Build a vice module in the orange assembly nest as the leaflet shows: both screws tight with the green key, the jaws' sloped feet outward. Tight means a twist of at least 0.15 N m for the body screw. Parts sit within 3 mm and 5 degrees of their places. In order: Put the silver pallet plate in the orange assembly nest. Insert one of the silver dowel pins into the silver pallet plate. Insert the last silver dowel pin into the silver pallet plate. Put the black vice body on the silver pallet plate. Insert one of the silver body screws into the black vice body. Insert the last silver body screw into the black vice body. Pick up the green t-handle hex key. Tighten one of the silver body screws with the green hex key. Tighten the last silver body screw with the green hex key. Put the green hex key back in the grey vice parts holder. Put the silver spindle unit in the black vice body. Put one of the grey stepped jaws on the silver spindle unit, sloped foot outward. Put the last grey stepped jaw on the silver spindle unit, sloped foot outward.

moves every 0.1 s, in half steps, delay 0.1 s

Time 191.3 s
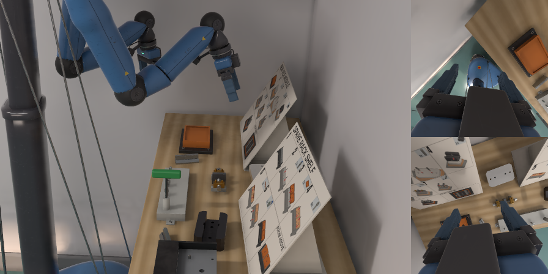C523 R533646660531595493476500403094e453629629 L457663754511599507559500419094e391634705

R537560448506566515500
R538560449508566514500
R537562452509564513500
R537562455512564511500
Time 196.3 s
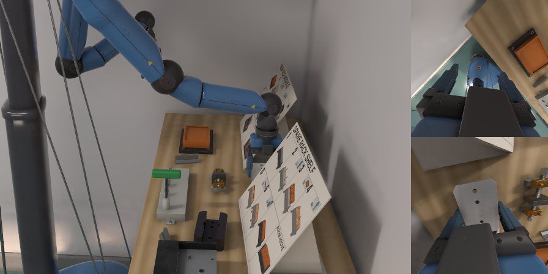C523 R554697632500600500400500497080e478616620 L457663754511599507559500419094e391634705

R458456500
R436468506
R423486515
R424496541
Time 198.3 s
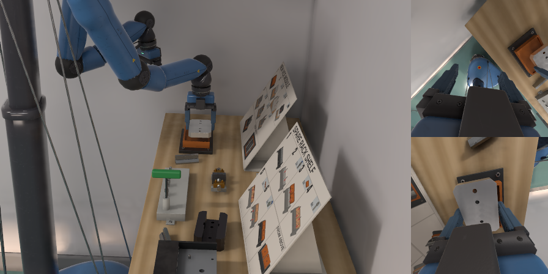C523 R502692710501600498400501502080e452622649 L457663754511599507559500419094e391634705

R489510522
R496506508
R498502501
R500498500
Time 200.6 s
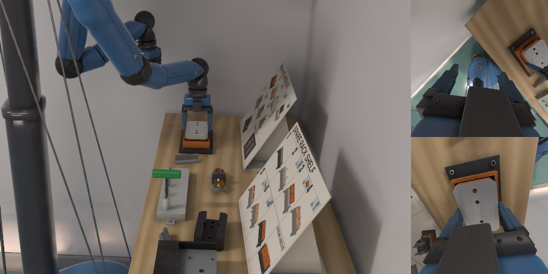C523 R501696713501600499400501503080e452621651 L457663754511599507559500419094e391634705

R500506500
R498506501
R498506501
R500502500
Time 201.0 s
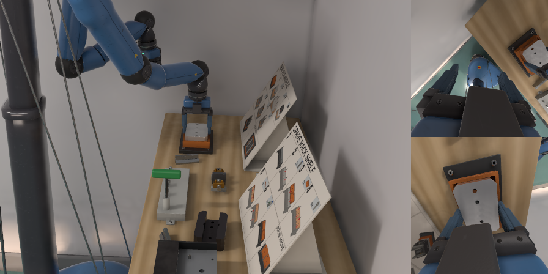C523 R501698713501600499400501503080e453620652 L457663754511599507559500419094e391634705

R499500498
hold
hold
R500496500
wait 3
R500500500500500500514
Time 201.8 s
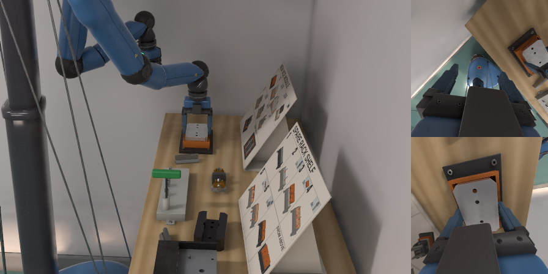C523 R501698713501600499400501503080e453620652 L457663754511599507559500419094e391634705

R500500500500500500510
hold
hold
hold
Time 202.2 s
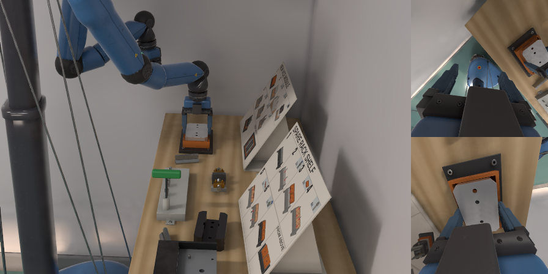C523 R501698713501600499400501503083e453620652 L457663754511599507559500419094e391634705

hold
hold
hold
R499484498
R498468497
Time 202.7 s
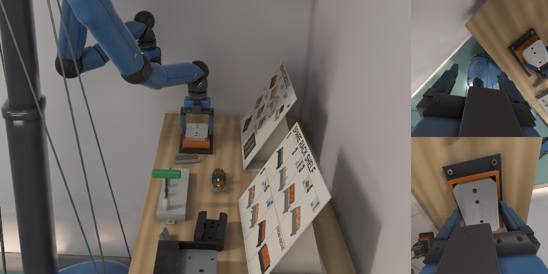C523 R501697713501600499400501503090e453620652 L457663754511599507559500419094e391634705

R496460488500494500500
R493460473500484500460
R487468450500468500460
R478480427500454500460
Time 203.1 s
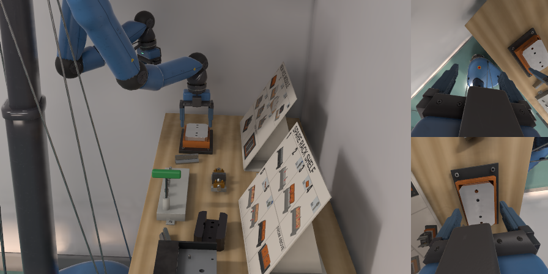C523 R499689707502600500401502490090e448625645 L457663754511599507559500419094e391634705

R474490411500444500500
R473498402498440501460
R473502399498438501465
R472502400498436501500
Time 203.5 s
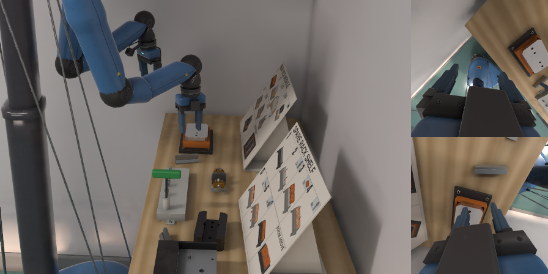C523 R494687690502600501412502453050e441632633 L457663754511599507559500419094e391634705

R473502402498436501500
R472504400498436501500
R472504400498436501500
R473502402498438501500
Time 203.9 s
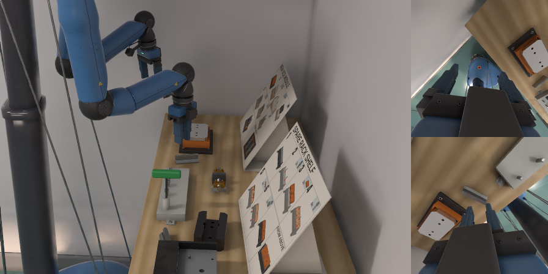C523 R488688668501600501444501417030e429636617 L457663754511599507559500419094e391634705

R474502406498440501500
R476506414497446500500
R481510431497456500500
R484512450497468500500
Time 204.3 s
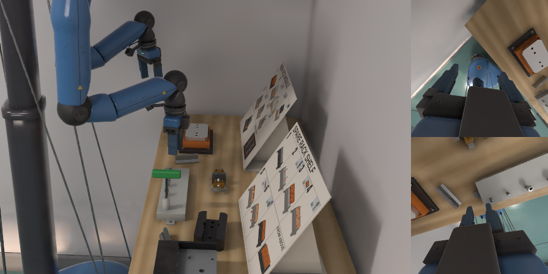C523 R482689647500600501487501401030e414636606 L457663754511599507559500419094e391634705

R491514470498480501500
R497514482498488501500
R499510491
R499506498
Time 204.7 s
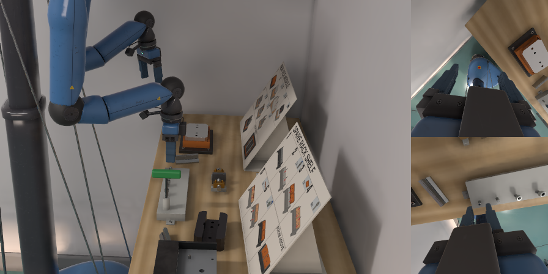C523 R481691642499600500498500400030e410636605 L457663754511599507559500419094e391634705

R500502500
hold
hold
hold
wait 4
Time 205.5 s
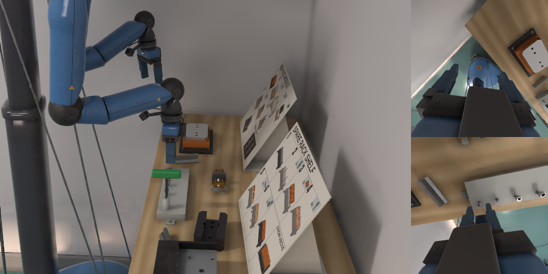C523 R481692642499600500498500400030e410636605 L457663754511599507559500419094e391634705

hold
R501500502
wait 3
R498510501
R498522501502498499500
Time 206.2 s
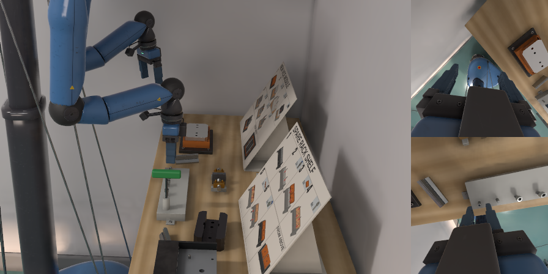C523 R481692642500600500497500400030e411636605 L457663754511599507559500419094e391634705

R498528501
R500530500
R501526502
R500518500
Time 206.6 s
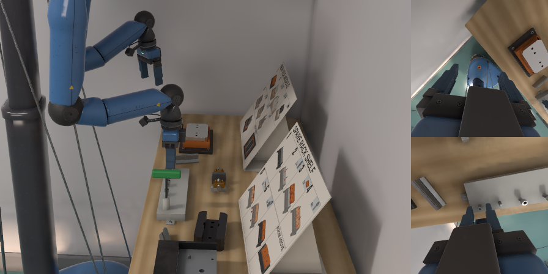C523 R481698643500600501498501400030e411636605 L457663754511599507559500419094e391634705

R500508500
R500504500
hold
R500500500499500498470
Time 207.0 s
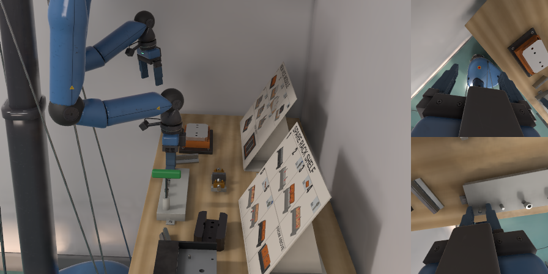C523 R481700643500600501498501400030e411636605 L457663754511599507559500419094e391634705

hold
R500498500500500500500
hold
R500500500
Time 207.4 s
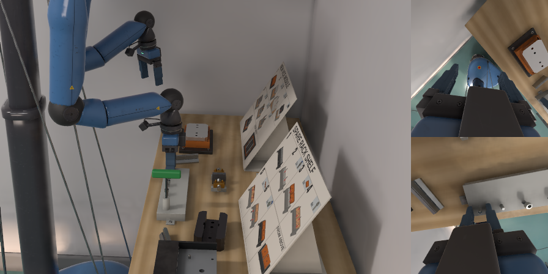C523 R481700643500600500498500400030e410636605 L457663754511599507559500419094e391634705

hold
hold
hold
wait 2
R500490500
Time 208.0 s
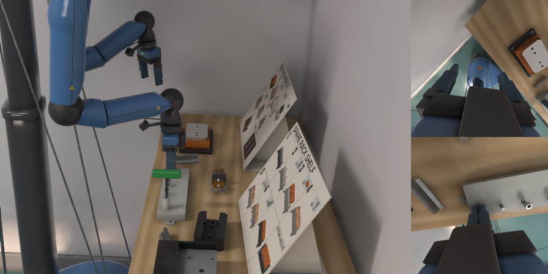C523 R481700643500600500498500400007e411636605 L457663754511599507559500419094e391634705

R500478500
R498466501
R500460507
R508464529
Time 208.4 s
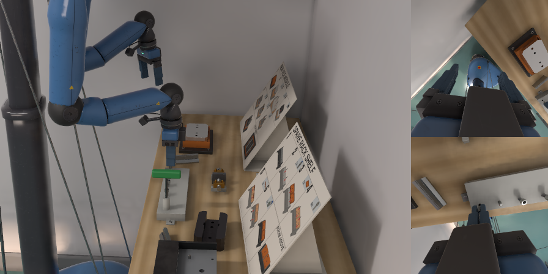C523 R481694643501600500498500400007e410636605 L457663754511599507559500419094e391634705

R515472556
R520480581
R527486598
R527490605
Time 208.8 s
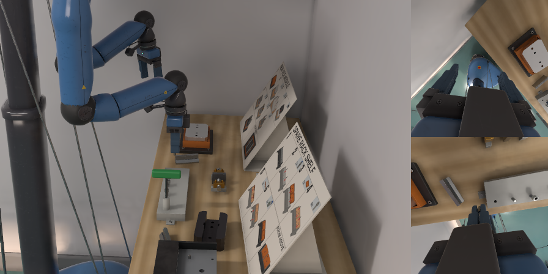C523 R485689660501600500498500400007e422637611 L457663754511599508559500419094e391634705

R528492607
R527494605
R526494604
R526492607
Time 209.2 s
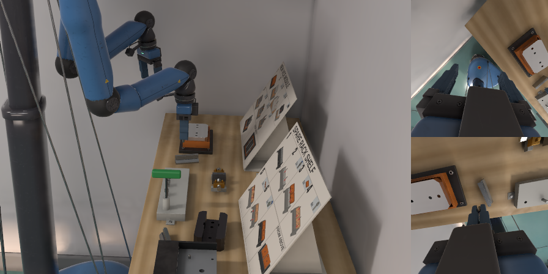C523 R492688683500600500498500400007e436634626 L457663754511599508559500419094e391634705

R527492608
R527494605
R528494603
R525498595502502499500
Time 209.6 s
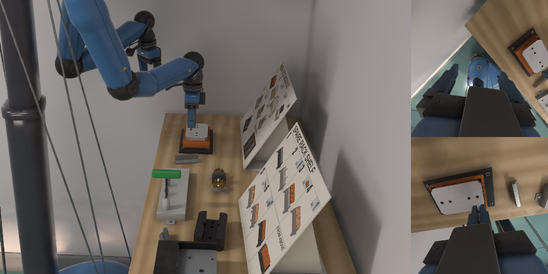C523 R497687703500600500498500400007e445629639 L457663754511599508559500419094e390634705

R522504580
R513508554
R509512530
R504510512
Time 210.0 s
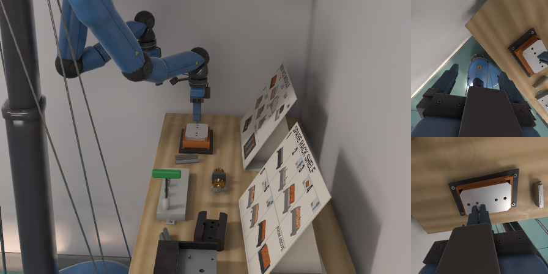C523 R501688719501600500497500400007e453619654 L457663754511599507559500419094e390634705

R502504503
R500502500
hold
R500500500
hold
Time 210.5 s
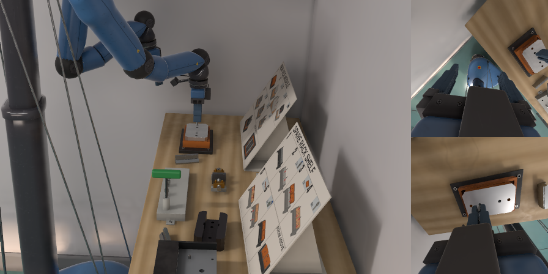C523 R501689720501600500497500400007e454617656 L457663754511599507559500419094e391634705

hold
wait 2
R500502500
R500506500501500502500
R500508500
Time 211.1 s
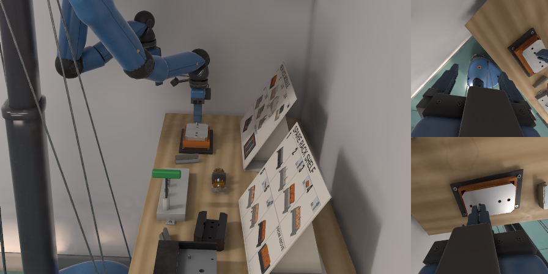C523 R501690720501600500497500400007e455617656 L457663754511599507559500419094e391634705

R500510497
R500510497498500501500
R500510500
R501508502
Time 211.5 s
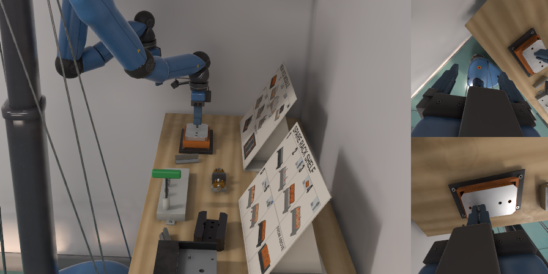C523 R501692719500600500497500400007e455616656 L457663754511599507559500419094e391634705

R500510500
R499510498
R499510498
R499510498
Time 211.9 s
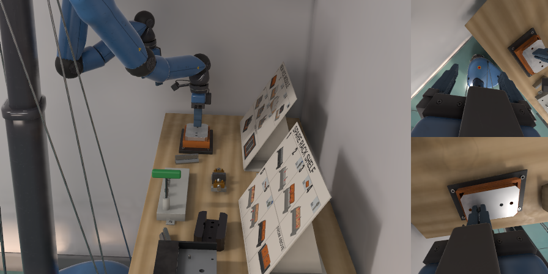C523 R501694720500600500497500400007e456615657 L457663754511599507559500419094e391634705

hold
R500502500
hold
hold
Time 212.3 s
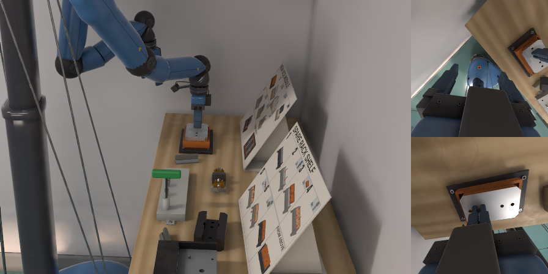C523 R501695720499600500497500400007e456615658 L457663754511599507559500419094e391634705

R500502500500500500517
hold
hold
hold
hold
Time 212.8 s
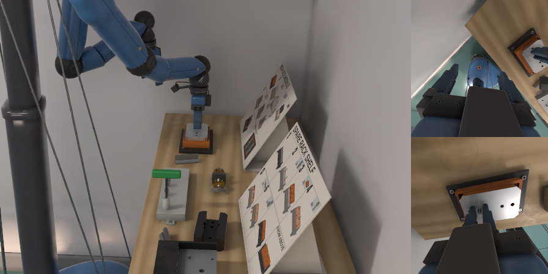C523 R501695720499600500497500400024e456615658 L457663754511599507559500419094e391634705

hold
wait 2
R499484498
R498468494500500500506
R494460475
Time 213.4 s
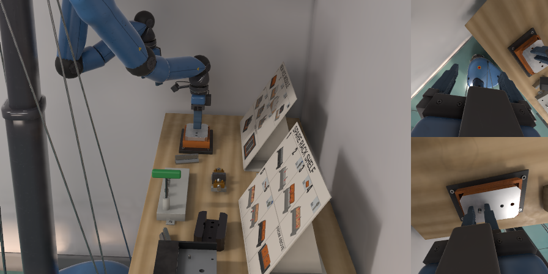C523 R501694720500600500497500400024e455616657 L457663754511599507559500419094e391634705

R490460451
R482472422
R476486400
R474498389
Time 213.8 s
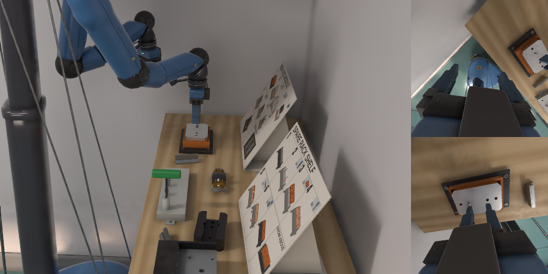C523 R499686710500600500497500400030e450624647 L457663754511599507559500419094e391634705

R475502388
R475504391
R475506391
R475506391
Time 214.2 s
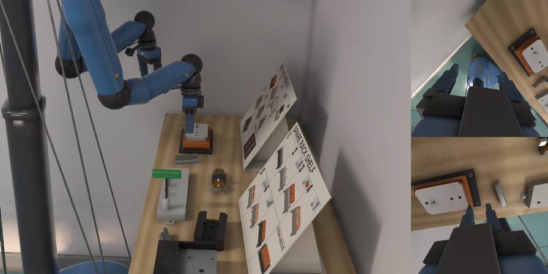C523 R493686683500600501497501400030e435634624 L457663754511599507559500419094e391634705

R475506391
R475506391
R475506391
R475506391
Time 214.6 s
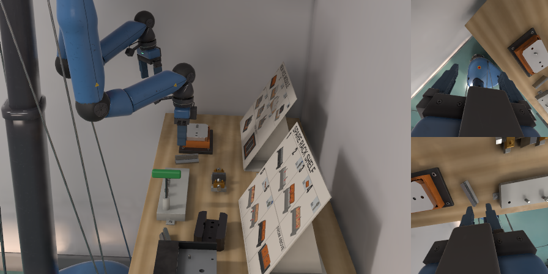C523 R488687662499600501497501400030e425637614 L457663754511599507559500419094e391634705

R476508392
R478510403
R483514417497498500500
R488516440
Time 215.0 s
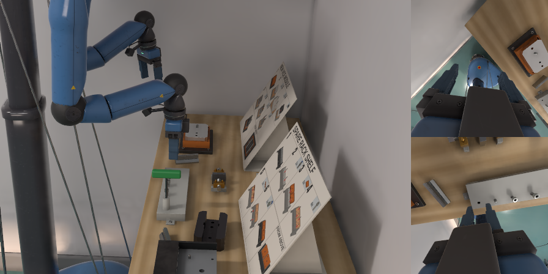C523 R483688639499600501497501400030e411636606 L457663754511599507559500419094e391634705

R492518464
R497512485500500500500
R499508496
hold
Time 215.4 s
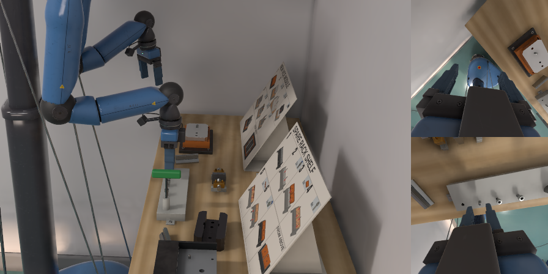C523 R481691630500600500498500400030e405635605 L457663754511599507559500419094e391634705

hold
hold
hold
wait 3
R500510500
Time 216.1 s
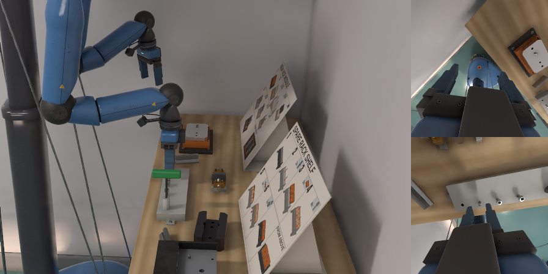C523 R481692630499600500498500400030e405635605 L457663754511599507559500419094e391634705

R499520498499500498500
R499528498
R500530500
R500526500
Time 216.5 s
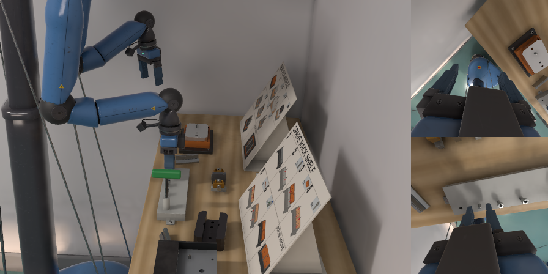C523 R481698630500600500498500400030e405635605 L457663754511599507559500419094e391634705

R500518500
R500508500
R500504500
hold
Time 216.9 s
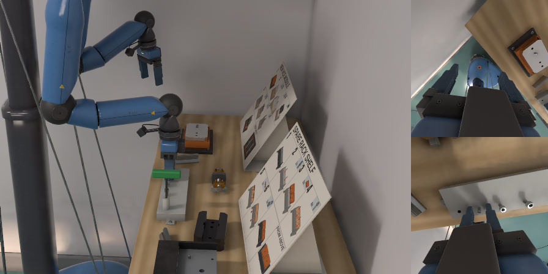C523 R481700630500600500498500400030e405635605 L457663754511599507559500419094e391634705

R500500500500500500470
hold
hold
hold
hold
